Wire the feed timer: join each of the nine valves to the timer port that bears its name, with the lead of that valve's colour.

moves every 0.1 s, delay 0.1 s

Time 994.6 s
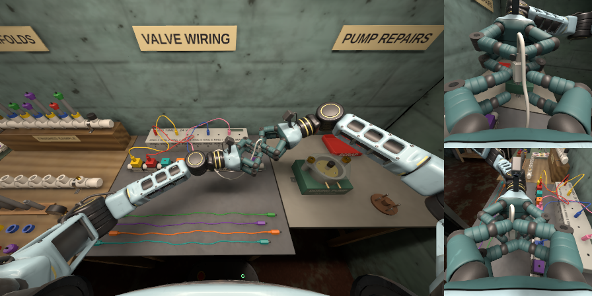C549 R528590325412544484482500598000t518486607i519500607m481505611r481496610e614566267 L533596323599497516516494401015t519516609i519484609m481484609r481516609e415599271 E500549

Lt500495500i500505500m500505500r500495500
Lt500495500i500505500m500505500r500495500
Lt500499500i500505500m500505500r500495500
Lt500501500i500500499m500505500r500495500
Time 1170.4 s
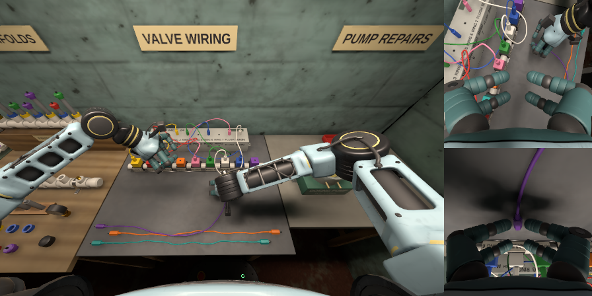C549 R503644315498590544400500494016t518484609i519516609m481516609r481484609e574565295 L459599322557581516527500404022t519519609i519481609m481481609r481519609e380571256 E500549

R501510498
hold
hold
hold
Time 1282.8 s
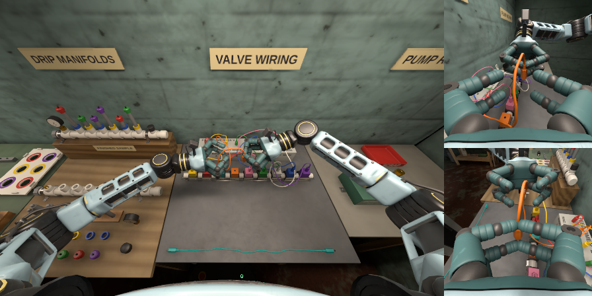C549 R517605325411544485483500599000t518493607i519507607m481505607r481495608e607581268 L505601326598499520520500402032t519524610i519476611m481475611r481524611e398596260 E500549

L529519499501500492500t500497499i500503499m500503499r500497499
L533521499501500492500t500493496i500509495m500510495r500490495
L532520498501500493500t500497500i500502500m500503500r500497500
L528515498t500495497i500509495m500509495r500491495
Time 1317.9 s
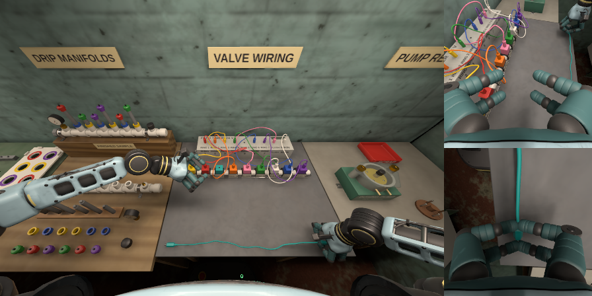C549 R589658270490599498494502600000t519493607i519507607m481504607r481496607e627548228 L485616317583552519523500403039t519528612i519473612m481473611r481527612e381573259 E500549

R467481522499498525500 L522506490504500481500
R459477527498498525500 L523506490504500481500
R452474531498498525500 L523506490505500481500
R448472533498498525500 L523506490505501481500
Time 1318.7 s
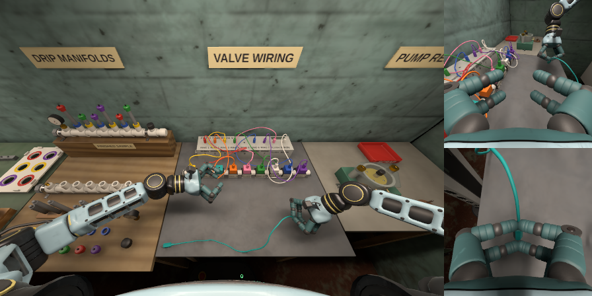C549 R560642288441580491488502599000t519493607i519507607m481504607r481496607e626558239 L501619311597513521521500402039t519528612i519473612m481473611r481527612e393597249 E500549

R444470535497498524500 L524503494503500490500
R445471534498498524500 L525501496502500493500e522518500
R447472533498498523500 L524500497e517511505
R451474530498498522500 L521500498e513507508
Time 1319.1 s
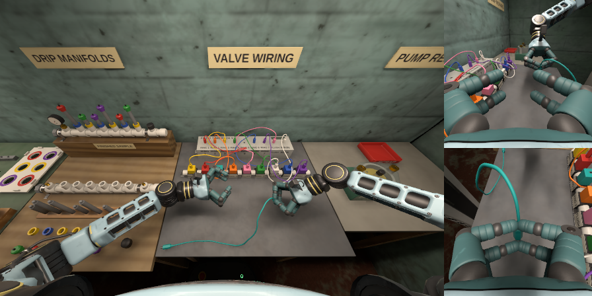C549 R542633300423562487485501599000t519493607i519507607m481504607r481496607e622566251 L509620310598501521521500402039t519528612i519473612m481473611r481527612e401605247 E500549

R459478525498499518500 L516500498
R469484518499499513500 L511500499
R481490511500500508500 L507500498
hold
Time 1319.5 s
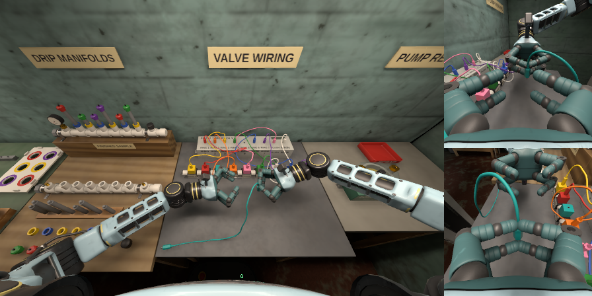C549 R529626308413546484482500598000t519493607i519507607m481504607r481496607e617572258 L514620309598500521521500402039t519528612i519473612m481473611r481527612e403606249 E500549

Rt500513489i500481481m500481480r500519480
Rt500511491i500484485m500483484r500517484 L500499499
hold
hold
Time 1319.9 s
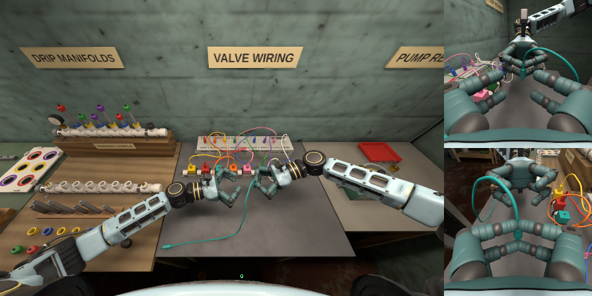C549 R528625309411544485483500598000t519493607i519507607m481505607r481495607e617572259 L515620309598500521521500402039t519528612i519473612m481473611r481527612e403606249 E500549

hold
hold
L498500499
hold
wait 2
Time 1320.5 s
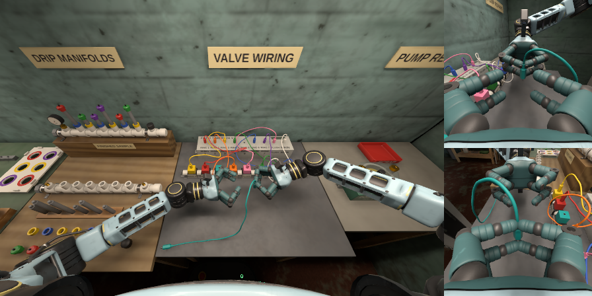C549 R528625309411544485483500599000t519493607i519507607m481505607r481495607e617572259 L514620309598500521521500402039t519528612i519473612m481473611r481527612e403606249 E500549

L499499499
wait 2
L505503500500500498500t500491497i500508497m500508498r500492497
L512507500500500496500t500494497i500509496m500509496r500491496
L522514500501501494500t500499498i500501498m500502498r500499498
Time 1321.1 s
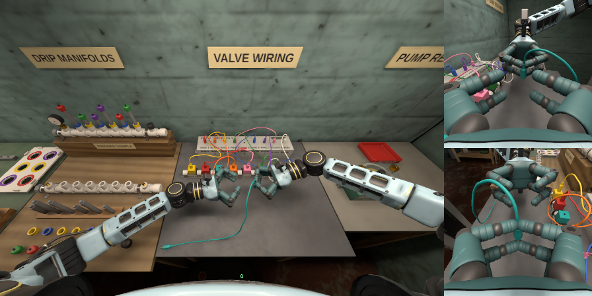C549 R528625309411544485483500599000t519493607i519507607m481505607r481495607e617572259 L516621309598499520520500402028t519522610i519478610m481478610r481522610e405607249 E500549

L530518500501502492500t500497499i500503499m500503499r500497499
L533520500501502492500t500492496i500510494m500509495r500490494
L533518500501502493500t500496499i500503499m500502500r500497499
L529515499t500495497i500509495m500509496r500491495
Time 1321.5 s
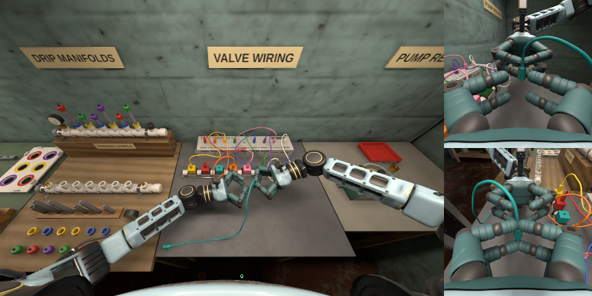C549 R528625309411544485483500599000t519493607i519507607m481505607r481495607e616572259 L526627310598490518518500402017t519517607i519484607m481484607r481516607e419614247 E500549

L523510499t500502501i500497502m500497502r500503502
L516506499500500499500t500502502m500497502
L510503499
L505501499t500501501
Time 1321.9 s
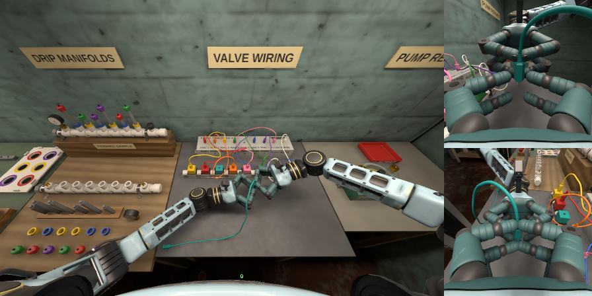C549 R528625309411544485483500599000t519493607i519507607m481505607r481495607e616572259 L532630310598488517518499402020t519519609i519482608m481482609r481518608e426616248 E500549

hold
hold
hold
Lt500495500i500504500m500505500r500495500
hold
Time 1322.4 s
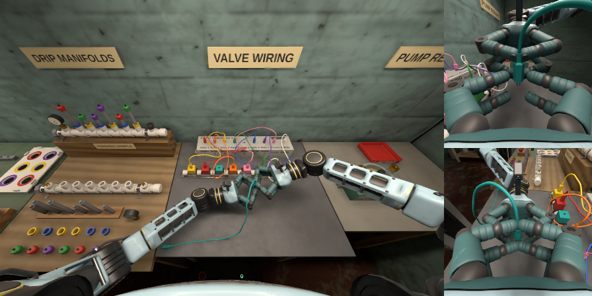C549 R528625309411544485483500599000t519493607i519507607m481505607r481495607e616572259 L533630310598488518518499402020t519518609i519482609m481482609r481518609e427616248 E500549

Lt500495500i500505500m500505500
Lt500495500i500505500m500505500r500495500
Lt500495500i500504500m500505500r500496500
Lt500501500i500505501m500505500r500495501
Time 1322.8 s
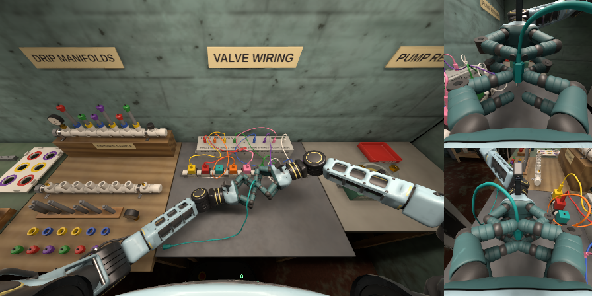C549 R528625309411544485483500599000t519493607i519507607m481505607r481495607e616572259 L533630310598488518518499402009t519512610i519487609m481488609r481512609e427616248 E500549

Li500499500m500505500r500495500
Li500499500m500505500r500495500
Lm500505500r500495500
Lt500496498i500505497m500503497r500497497
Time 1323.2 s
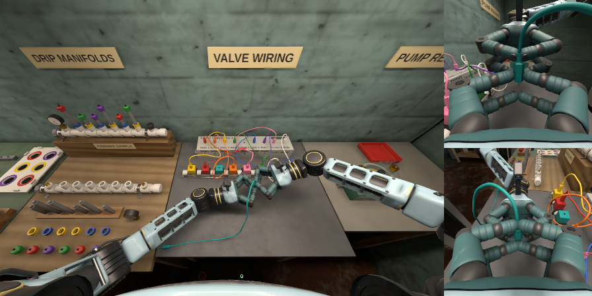C549 R528625309411544485483500599000t519493607i519507607m481505607r481495607e616572258 L533630310598488518518499402012t519514609i519487609m481494609r481507609e427616248 E500549

Li500506497
Lm500502497r500497497
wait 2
Lr500498499
L499499499500500501500e496498504
L498499499500500503500
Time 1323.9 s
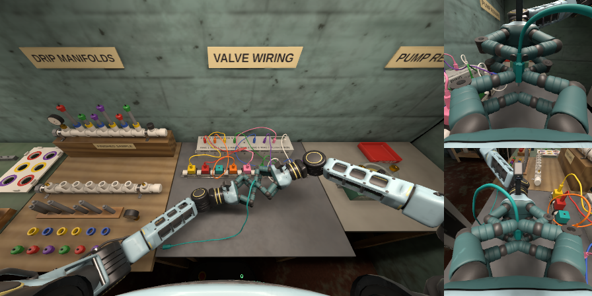C549 R528625309411544485483500599000t519493607i519507607m481505607r481495607e616572259 L533630310598488518518499402007t519513609i519489608m481494608r481506608e426616248 E500549

L497500499499500504500
L497500499499499505500
L497500498499500506500
L497499498499500506500
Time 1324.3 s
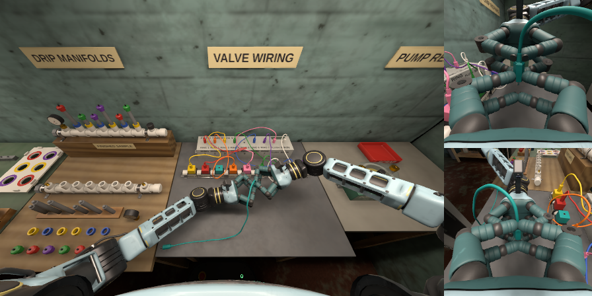C549 R528625309411544485483500599000t519493607i519507607m481505607r481495607e616572258 L532630310598493518518499402006t519512608i519490608m481494608r481506608e423614250 E500549

Lt500498499i500503499m500503499
hold
L499499499500500501500i500503499
Lt500498499r500497498
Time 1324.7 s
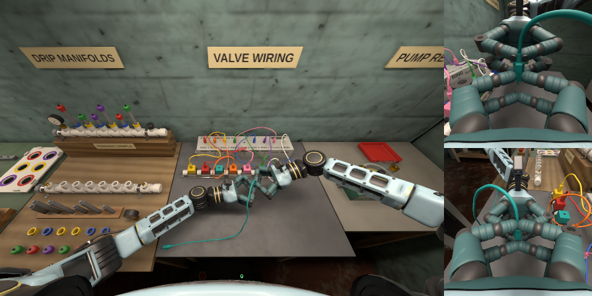C549 R528625309411544485483500599000t519493607i519507607m481505607r481495607e617572258 L532630310598497518518499402005t519511608i519490608m481494608r481507608e421613251 E500549

hold
Li500503498
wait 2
L499499499500500501500
L498499499500500502500
L498499499500500503500
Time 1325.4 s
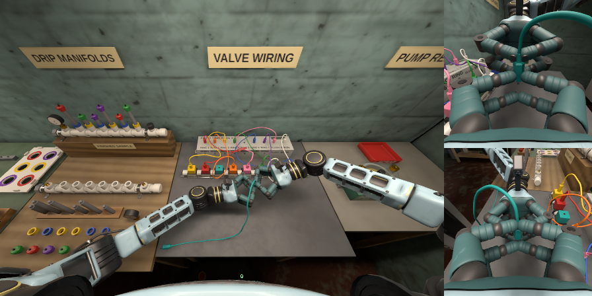C549 R528625309411544485483500599000t519493607i519507607m481505607r481495607e616572258 L532630310598498518518499402005t519511608i519490608m481494608r481506608e420613252 E500549

L497500499499500504500
Rt500509494i500487489m500486488r500514488 Lt500498499i500505498m500504498r500496498
Rt500507496i500489492m500489491r500511491 L498499499t500497498i500505497m500505497r500495497
Li500506497
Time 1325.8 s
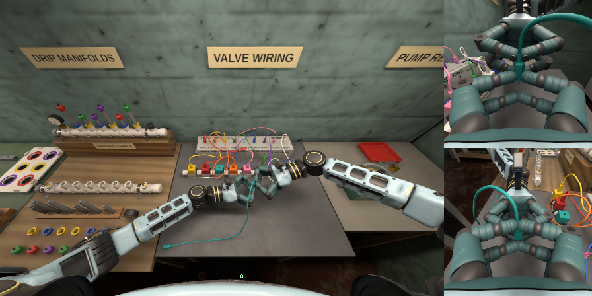C549 R528625309411544485483500599000t519493607i519507607m481505608r481495608e616572258 L531630310598502518518499402005t519511608i519490609m481494608r481506608e418612254 E500549

Rt500507495 Lt500496498i500506496m500506496r500494496
Rt500506496i500491494m500490493r500510493 Li500507495
Rt500504497i500494496m500493495r500507495 Lt500495497i500508495m500507495r500493495
Rt500502499i500497498m500496497r500504497
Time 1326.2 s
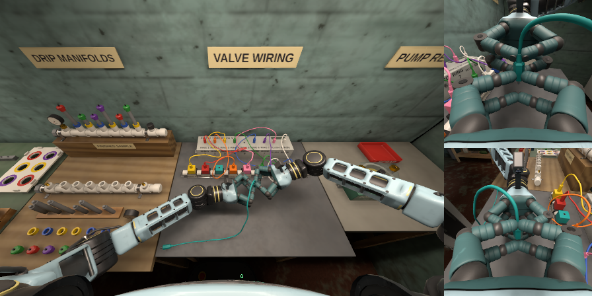C549 R528625309411544485483500599000t519493608i519507608m481505608r481495608e617572258 L531630310598502518518499402004t519511609i519490609m481495608r481506608e418612254 E500549

Ri500498499m500497498r500503498 Lt500494496i500509493m500508494r500492494
hold
Rt500502499 Li500510492m500509493r500491493
hold
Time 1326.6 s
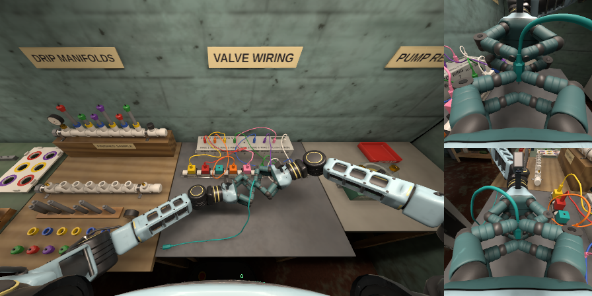C549 R528625309411544485483500599000t519492608i519508608m481506609r481494609e617572258 L531630310598502518518499402004t519511608i519491609m481495608r481506608e418612254 E500549

Rt500498500i500501499m500502499r500498499 Lt500493495i500511491m500510492r500490492
Rt500492500i500507500m500509500r500491500
Rt500489501i500510501m500513500r500487500 Lt500492494i500512490m500511491r500489491
Rt500490501i500510501
Rt500495500 Lt500491494i500513489m500512490r500488490
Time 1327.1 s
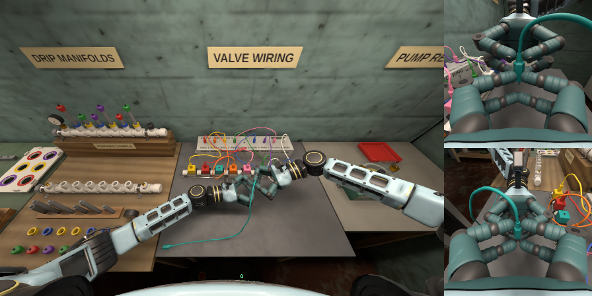C549 R528625309411544485483500599015t519484609i519515609m481515609r481485609e616572258 L531630310598502518518499402004t519511608i519491608m481495608r481505608e418612254 E500549

Ri500503500 L499500499
Lt500491493i500514488m500513489r500487489
hold
Lt500490493i500515487m500514488r500486488
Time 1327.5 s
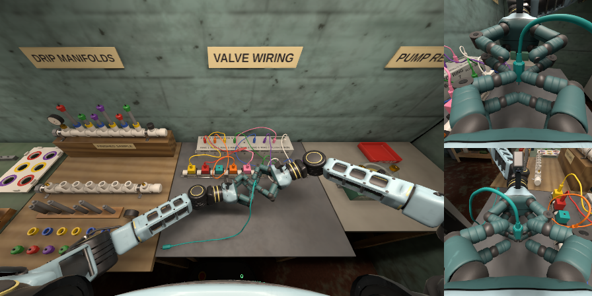C549 R528625309411544485483500599023t519481609i519519609m481519609r481481609e616572258 L531630310598502518518499402004t519511608i519491609m481495608r481505608e418612254 E500549

hold
Lt500490492i500516486m500514487r500486487
Li500517485m500515486r500485486
Lt500489491
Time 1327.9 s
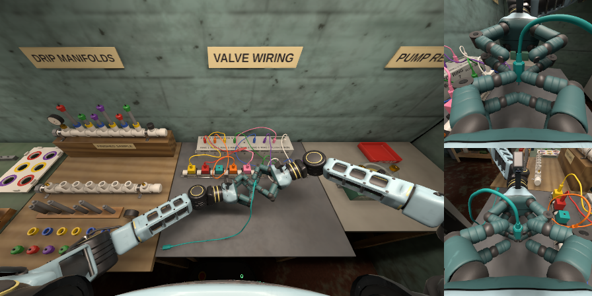C549 R528625309411544485483500599023t519481609i519519609m481519609r481481609e616572258 L531630310598502518518499402004t519511608i519491608m481495608r481505608e418612254 E500549

Li500517484m500516485
R499499499500500499500 Li500518483m500516484r500484485
R499499499500501497500 Lt500488490r500484484
R500499499499504493500
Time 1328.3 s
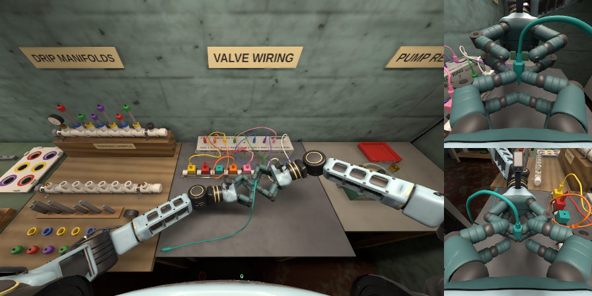C549 R528625309412544485483500599023t519481609i519519609m481519609r481481609e617572258 L531630310598502518518499402003t519511608i519491608m481495608r481505608e418612254 E500549

R500499498499507488500 Lt500487489i500519481m500517482r500483483
R501499498499509484500
R502499497500511481500
R502498498500512479500 Li500520479m500518481r500482481
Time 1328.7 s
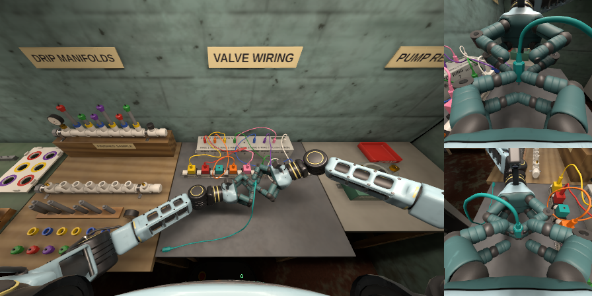C549 R528625309417555490490503599023t519481609i519519609m481519609r481481609e618568257 L531630310598502518518499402003t519511608i519491608m481496608r481505607e418612254 E500549

R502498498500512478500 Lt500486488
R502498498499512478500 Li500521479m500519480
R501498498499512478500 Lt500486487i500521478m500519479r500481480
R501499498499513478500
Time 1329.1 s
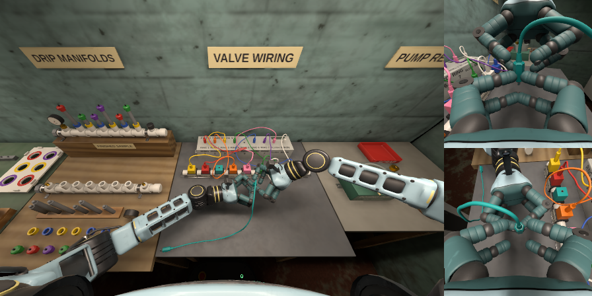C549 R529625308432574500504504600023t519481609i519519609m481519609r481481609e619564258 L531630310598502518518499402003t519511608i519491608m481496608r481505607e418612254 E500549

R501499498500513478500e495491514 Lt500485487i500521477m500520478r500480479
R502499499500513478500
R502500499500512478500 Lt500485486i500522476m500520477r500480478
R502502499499512478500 Lt500484486i500522475m500521476r500480477
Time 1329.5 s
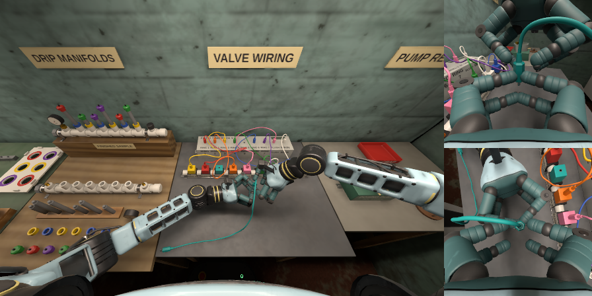C549 R530626308452588507518502598023t519481609i519519609m481519609r481481609e618561262 L531630310598502518518499402003t519510608i519491608m481496608r481505607e418612254 E500549

R502502499500512479500
R502502499500511482500 Lt500484485i500523474m500521475r500479476
R501502498500508487500
R501501498500505492500t500500501 Li500523472m500521474r500479474
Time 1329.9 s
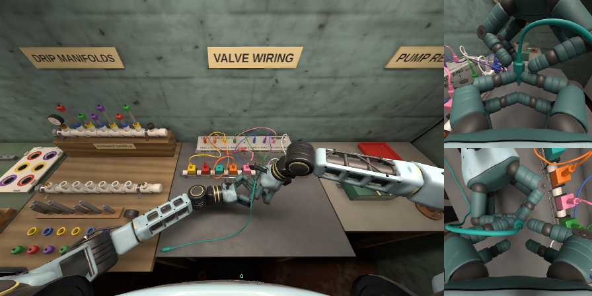C549 R532627308474596511531497595022t519481608i519519609m481519609r481481609e613562269 L531630310598502518518499402003t519510608i519491608m481496608r481505607e419612253 E500549

R500501499
hold
hold
hold
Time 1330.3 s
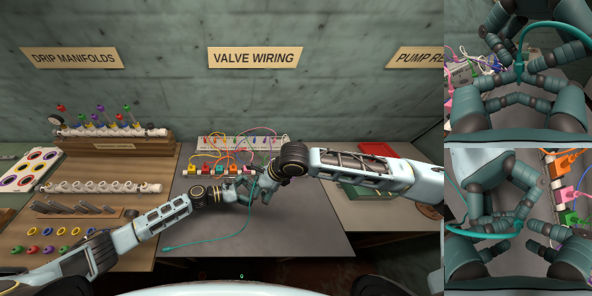C549 R532627308479597512533496594022t519482608i519519609m481519609r481481609e612562270 L531630310598502518518499402003t519510608i519491608m481496608r481505607e419612253 E500549

Rt500499502
Rt500504501i500495500m500495500r500505500
hold
Rt500505500i500495500m500495500
Rt500505500i500495500m500495500r500505500
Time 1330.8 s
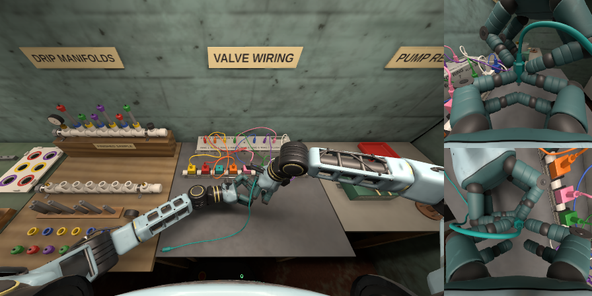C549 R532627308479597512533496594014t519485608i519516609m481515609r481485609e612562270 L531630310598502518518499402003t519510608i519491608m481496608r481505607e419612254 E500549

Rt500504501i500499500m500495500r500505500
Rt500504501i500501500m500495500r500505500
Rt500499501m500495500r500505500
Rm500495500r500505500
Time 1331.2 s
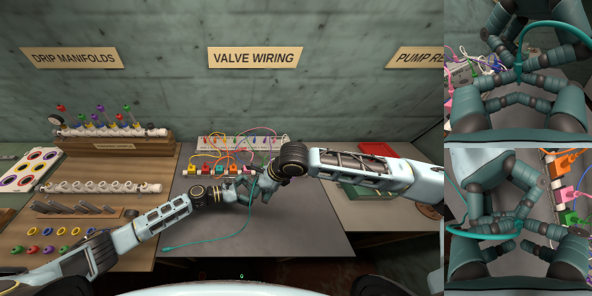C549 R532627308479597512533496594011t519489609i519516610m481510609r481490609e612562270 L531630310598502518518499402003t519510608i519491608m481496608r481505607e419612254 E500549

Rm500495500r500505500
Rm500495500r500505500
Rm500495500r500505500
Rt500499501m500495500r500505500
Rm500494499r500506499
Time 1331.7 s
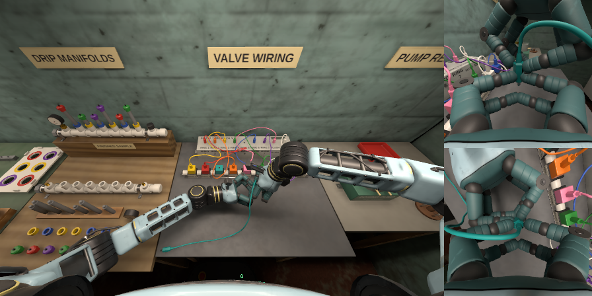C549 R532627308479597512533496594012t519488608i519516609m481506611r481494611e612562270 L531630310598502518518499402003t519510608i519491608m481496608r481505607e419612253 E500549

Rt500506496i500489493m500489490r500511490
Rt500499501i500496500m500494498r500506498
Rt500501500i500498499m500495495r500505495
Rt500507495i500488491m500484486r500516486
Rt500514488i500479479m500476472r500524472
Rt500516485i500476474m500474466r500526466
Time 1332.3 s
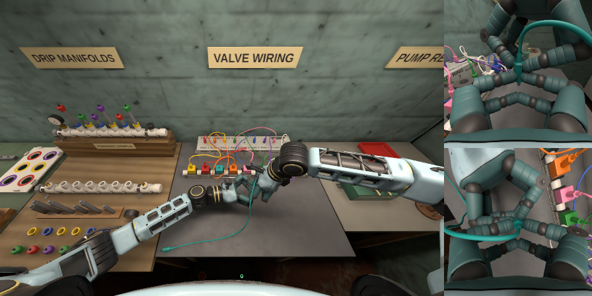C549 R532627308479597512533496594007t519489607i519513608m481505611r481495611e612562270 L531630310598502518518499402003t519510608i519491608m481496608r481505607e419612254 E500549

Rr500525467
Rt500515487i500478476m500475467
Rr500525468
hold
hold
hold
hold
R499499499
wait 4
Lt500491493i500514487m500513488r500487489
Lt500500501i500500501m500501500r500500501
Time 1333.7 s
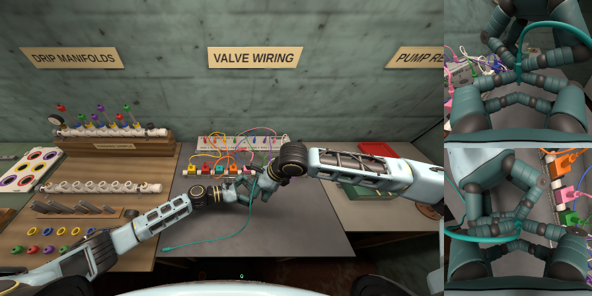C549 R532627308479597512533496594006t519490606i519512607m481504610r481496610e612562270 L531630310598502518518499402003t519511608i519492608m481496608r481505607e418612254 E500549

Lt500502500i500498500m500498500r500502500
Lt500504500i500496500m500496499r500504499
Lt500511499i500489499m500487499r500512499
Lt500519503i500480502m500481502r500519502
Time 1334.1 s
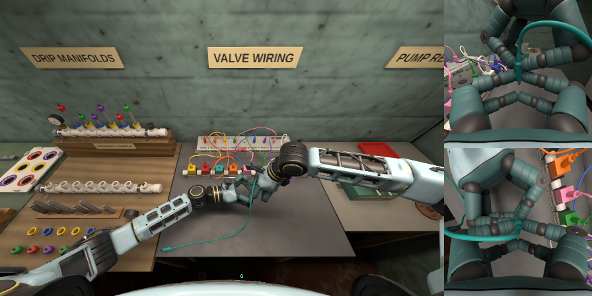C549 R532627308479597512533496594006t519490606i519512607m481504610r481496610e612562270 L531630310598502518518499402009t519514608i519489608m481492608r481508608e418612254 E500549

Lt500514503i500484502m500483503r500517503
Lt500506502i500491502
hold
Li500499501r500502501
